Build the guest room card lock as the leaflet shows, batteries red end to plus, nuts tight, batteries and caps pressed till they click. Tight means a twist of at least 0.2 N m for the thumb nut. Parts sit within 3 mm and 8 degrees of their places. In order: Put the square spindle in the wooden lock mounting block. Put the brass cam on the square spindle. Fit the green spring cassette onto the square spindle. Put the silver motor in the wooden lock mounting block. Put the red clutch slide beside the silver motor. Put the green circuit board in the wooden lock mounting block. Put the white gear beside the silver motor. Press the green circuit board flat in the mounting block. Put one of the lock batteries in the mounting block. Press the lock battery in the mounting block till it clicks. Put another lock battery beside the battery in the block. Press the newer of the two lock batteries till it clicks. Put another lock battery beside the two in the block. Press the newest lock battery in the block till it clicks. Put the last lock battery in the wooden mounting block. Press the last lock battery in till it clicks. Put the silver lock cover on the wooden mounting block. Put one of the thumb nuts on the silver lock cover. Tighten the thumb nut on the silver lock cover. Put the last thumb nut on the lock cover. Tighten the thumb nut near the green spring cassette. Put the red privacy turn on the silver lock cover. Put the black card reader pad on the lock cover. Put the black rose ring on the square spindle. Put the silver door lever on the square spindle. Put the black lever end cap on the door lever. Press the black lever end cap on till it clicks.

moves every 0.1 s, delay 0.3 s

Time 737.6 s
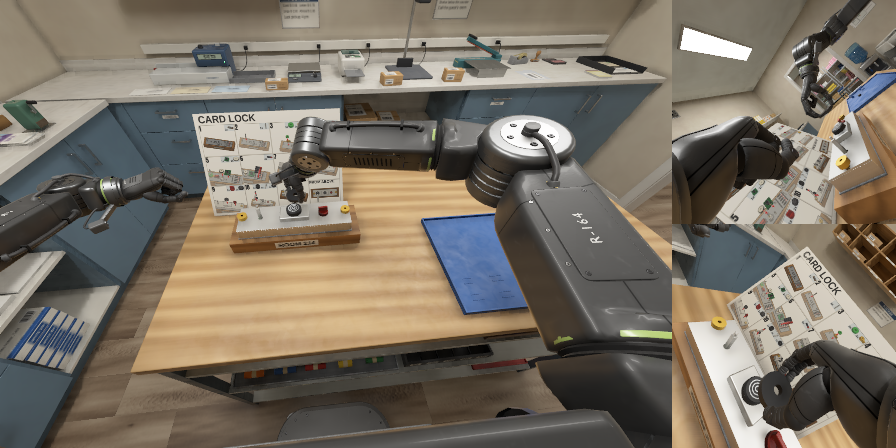C549 R475599361501600501448500585039t513515604i519567605m505566605r492536547l482535542e558546313 L409598358559573534433568470000t529446585i517465554m504466554r492468549l481468546e382564268 E495548

R462501498
R469505498
R474507499
R478508499e472514495
R485510499t501510499i500495500e480516496
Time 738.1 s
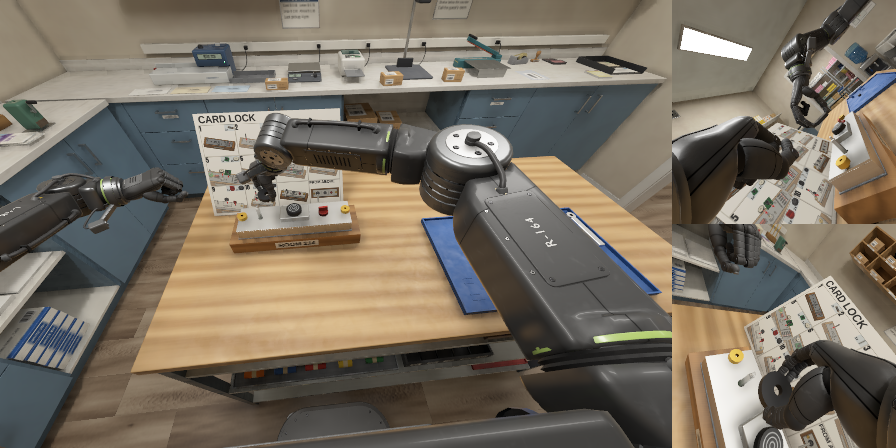C549 R456598361500600501436499577039t513515604i519567605m505566605r492536547l482535542e543549313 L409598358559573534433568470000t529446585i517465554m504466554r492468549l481468546e382564268 E495548

R492511499t501509499m500496499e488517498
R499512499t500508499i500496500e494516499
R502511499e498515499
R502508499l500500501e498511499
R502504499
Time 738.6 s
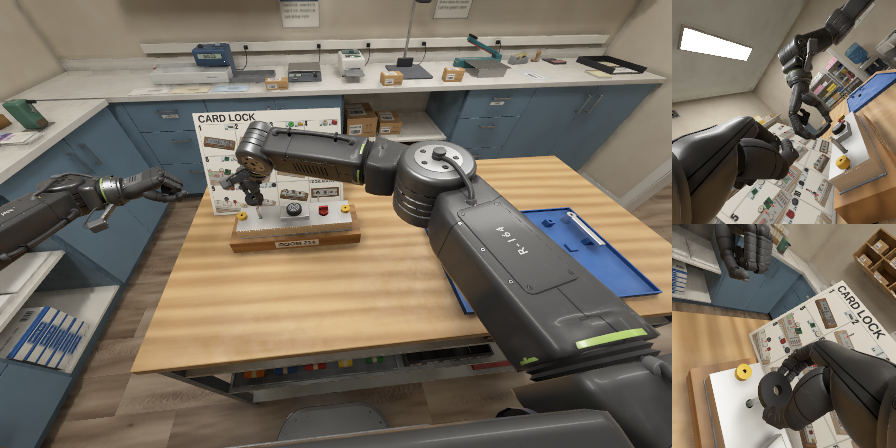C549 R448602361500600501435499576040t513514605i520567605m505566605r492536547l482535542e533553312 L409597358559573534433568470000t529446585i517465554m504466554r492468549l481468546e382564268 E495548

hold
hold
hold
hold
hold
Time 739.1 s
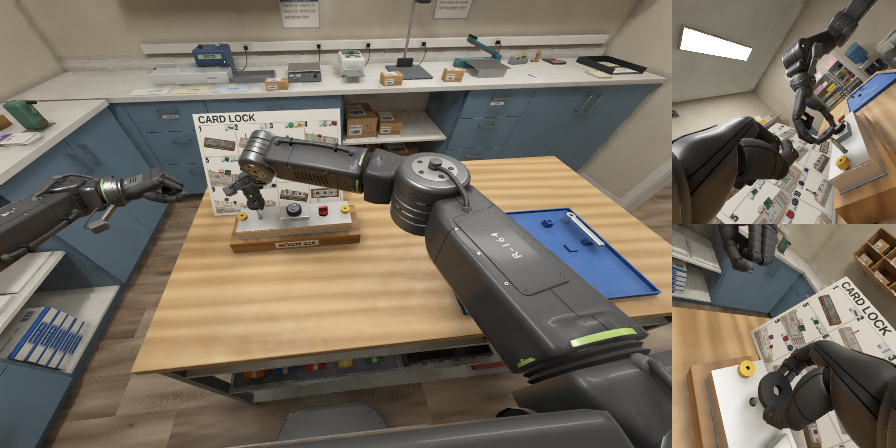C549 R448605361500600502435499576040t512514605i520567606m505566605r492536547l481535543e533558312 L409598358559573534433568470000t529446585i517465554m504466554r492468549l481468546e382564268 E495548

hold
R503499499
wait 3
R502499498
hold
hold
R500501498
R499503497
R499504496
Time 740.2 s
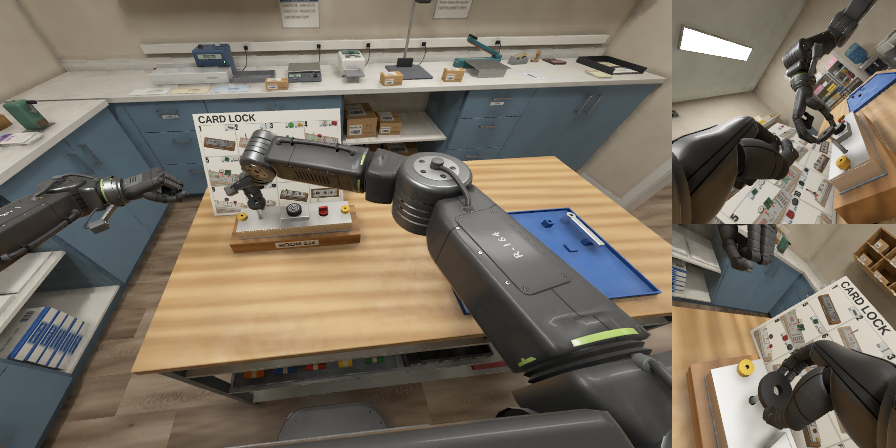C549 R449605361500600502436499576040t512514605i520567606m505566605r492536547l481535543e534558312 L409598358559573534433568470000t529446585i517465554m504466554r492468549l481468546e382564268 E495548

R499505497
R500504498
R501504499
R501503499
hold
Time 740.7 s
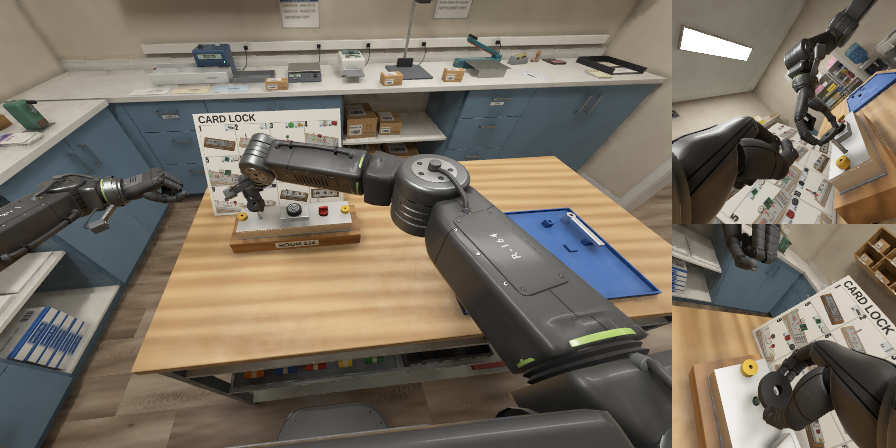C549 R448607360500600502435499576040t512514605i520567606m505566605r492536547l481535543e533558312 L409598358559573534433568470000t529446585i517465554m504466554r492468549l481468546e382564268 E495548

hold
hold
R502499498
R503500498
hold
hold
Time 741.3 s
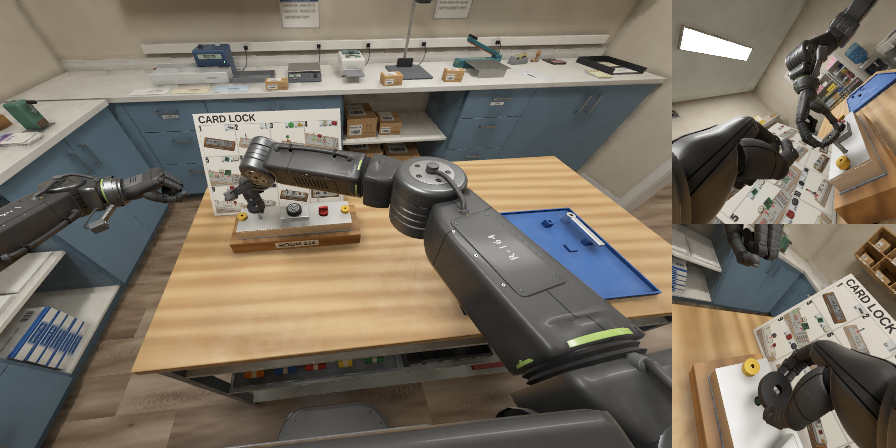C549 R448608361500600502435499576040t512514605i520567606m505566605r492536547l481535543e533559311 L409598358559573534433568470000t529446585i517465554m504466554r492468549l481468546e382564268 E495548

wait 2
R502500499t502508499
hold
R502501499
R502501499
R501502499
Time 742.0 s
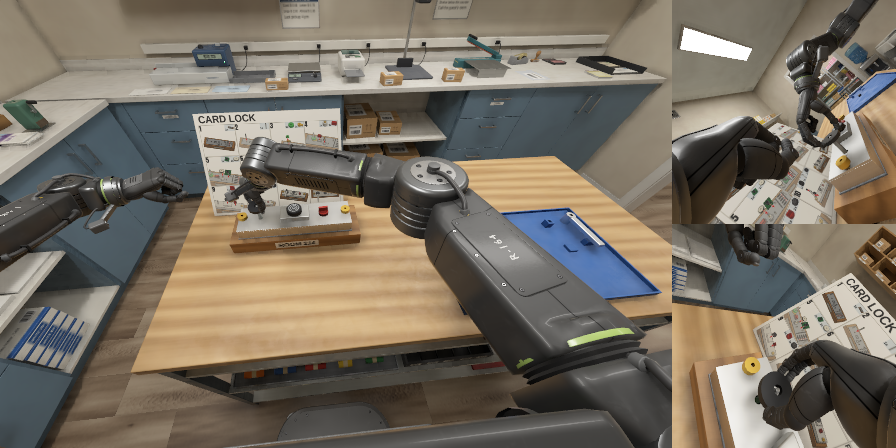C549 R448608360500600502435499576040t513514605i520567606m505566605r492536547l481535543e533559312 L409598358559573534433568470000t529446585i517465554m504466554r492468549l481468546e382564268 E495548

R501502499
R501502499t499508499
R501502498
hold
hold
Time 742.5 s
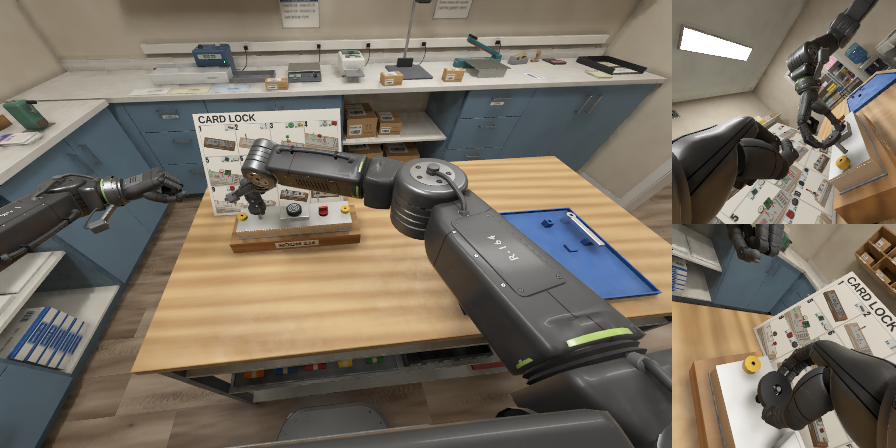C549 R449609361500600502436499576040t514514605i520567606m505566605r492536547l481535543e533560311 L409598358559573534433568470000t529446585i517465554m504466554r492468549l481468546e382564268 E495548

R501499499
R501499499
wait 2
R501501499
R501503499
R502505499
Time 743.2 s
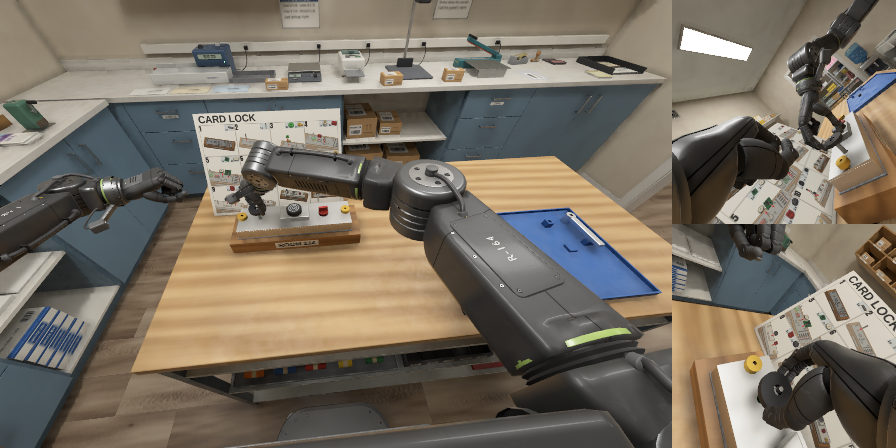C549 R448610361500600502435499576040t513514605i520567606m505566605r492536547l481535543e533560311 L409598358559573534433568470000t529446585i517465554m504466554r492468549l481468546e382564268 E495548

R502506499
R502507499
R502508499
R502508499
R502507498
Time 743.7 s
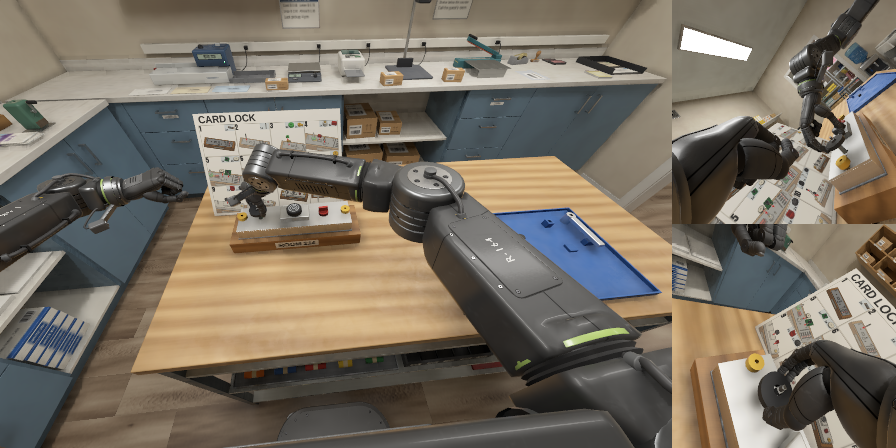C549 R448612361500600502435499576040t513514605i520567606m505566605r492536547l481535543e533561311 L409598358559573534433568470000t529446585i517465554m504466554r492468549l481468546e382564268 E495548

R502507498
R502506498
R502506498
R502506499
hold
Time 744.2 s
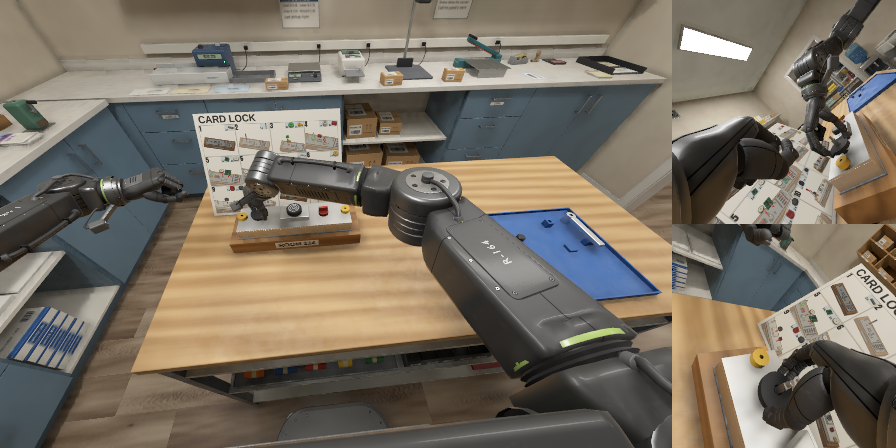C549 R449615361500600502435499576040t513514605i520567606m505566605r492536547l481535543e533563311 L409598358559573534433568470000t529446585i517465554m504466554r492468549l481468546e382564268 E495548

hold
hold
hold
R501500498
R501501498
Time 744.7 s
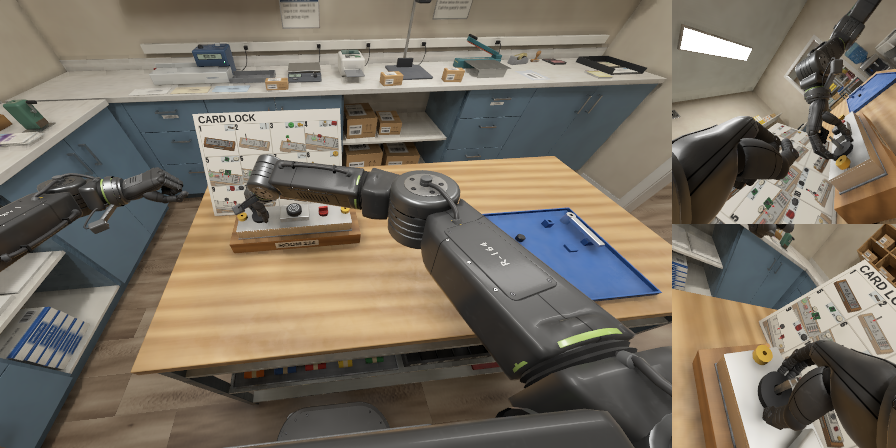C549 R449617361500600502436499576040t513514605i520567606m505566605r492536547l481535543e533565311 L409598358559573534433568470000t529446585i517465554m504466554r492468549l481468546e382564268 E495548

hold
R502501499
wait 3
Rt500506499i499497500m500498500
Rt500502500i500499500m500499500
Rt500499500i500501500m500501500
Rt500498500i500501500m500501500
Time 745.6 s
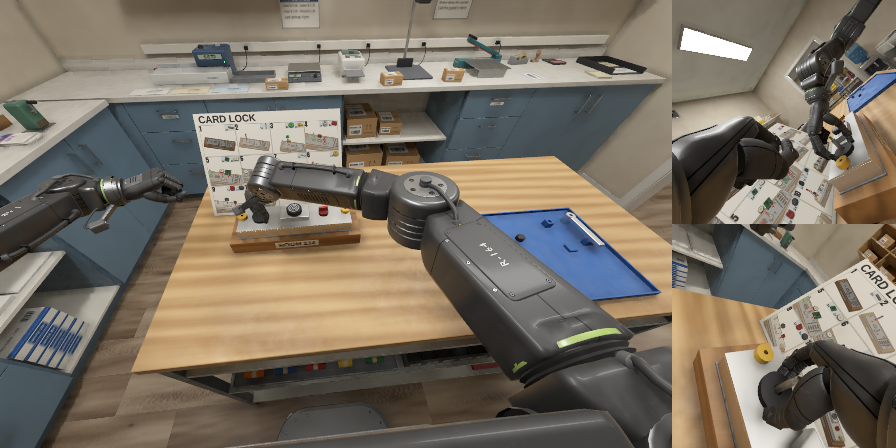C549 R449618361500600502436499576040t513514605i520567606m505566605r492536547l481535543e533565311 L409598358559573534433568470000t529446585i517465554m504466554r492468549l481468546e382564268 E495548

Rt500498500i500502500m500502500
Rt500497500i500502500m500502500
Rt500493500i500505500m500505500r500499501l500499501
Rt500491500i500503500m500504500
Rt500492500i500501500m500502500r500498505l500499502
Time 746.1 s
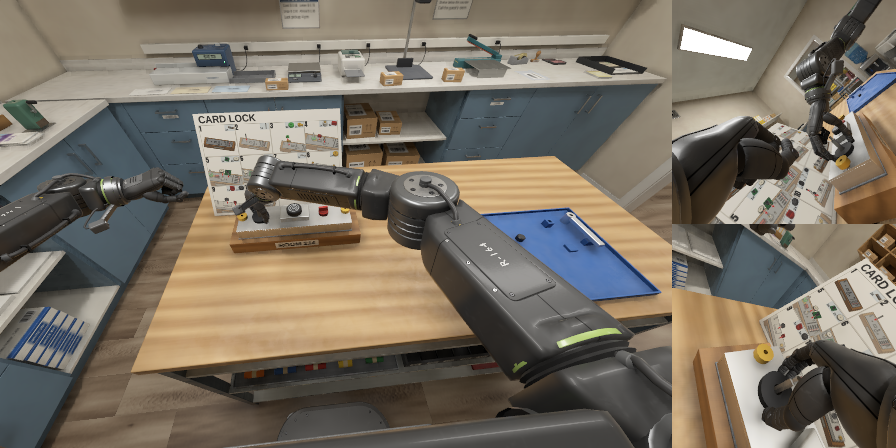C549 R449618361500600501436499576043t513513604i520569606m505568605r492536547l481535543e533565311 L409598358559573534433568470000t529446585i517465554m504466554r492468549l481468546e382564268 E495548

Rt500494500r500499503l501498503
Rr500499503l501499504
Rr500499504
Rt499500500l500500503
Rr500500503
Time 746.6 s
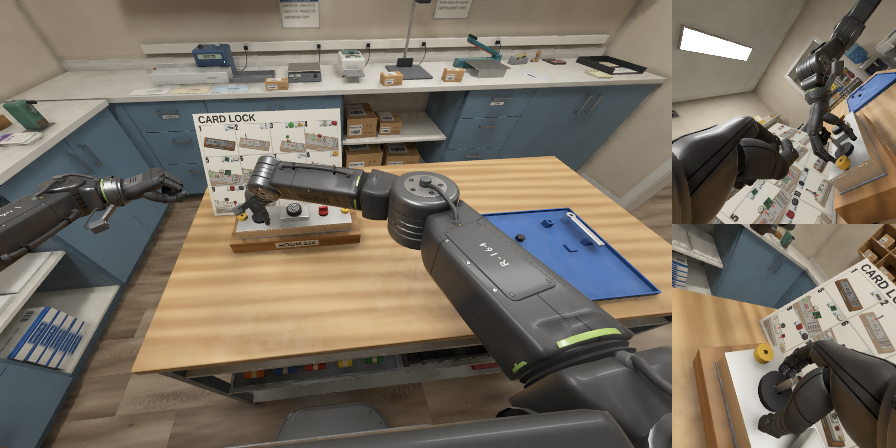C549 R449618361500600502436499576055t513505605i520572606m505572605r492534551l481534545e533565311 L409598358559573534433568470000t529446585i517465554m504466554r492468549l481468546e382564268 E495548

Rt499501500
Rt500502500
Rr500500501
R501495499t500503500
R501487499
R500478498
R500474498
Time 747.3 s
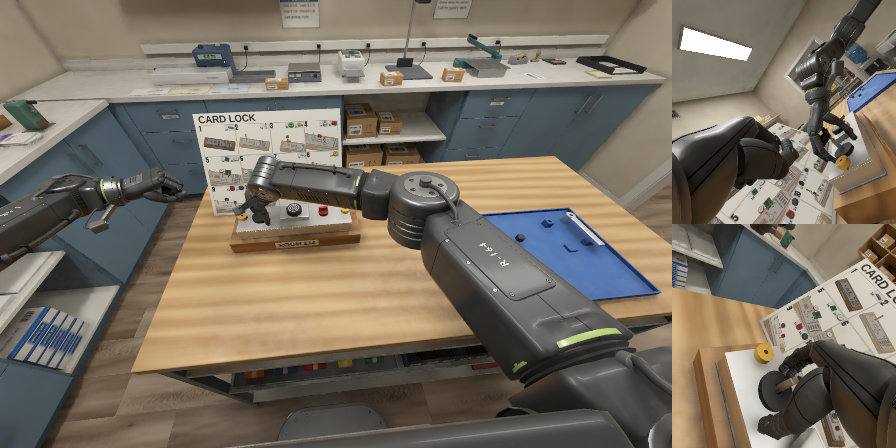C549 R449618361500600502436499576055t513504605i520572606m505572605r492534555l482533550e533565311 L409598358559573534433568470000t529446585i517465554m504466554r492468549l481468546e382564268 E495548

R501472498
R502474498
R502475498e499485501
R501476499
R509479497500497500500
